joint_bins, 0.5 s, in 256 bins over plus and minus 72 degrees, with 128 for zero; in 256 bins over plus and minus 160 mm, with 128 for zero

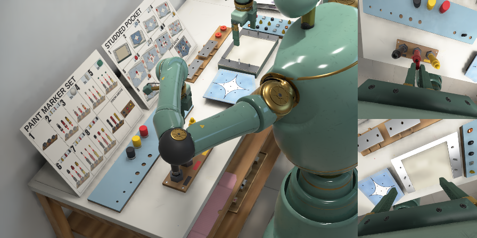R joints 103 54 -90 115 126 -110 96, 465 -242 144, 0 0 -100, 0 -100 0, 110. L joints 137 75 -116 134 137 -109 102, 368 311 196, 0 0 -100, 17 -99 0, 11. Torso joints 249. Base. Camera -441 1212 1379, 48 -54 -69, -81 -58 -11

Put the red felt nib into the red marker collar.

128 128 128 128 128 128 128 255 124 130 127 130 121 131 126 0 128 128 128 128
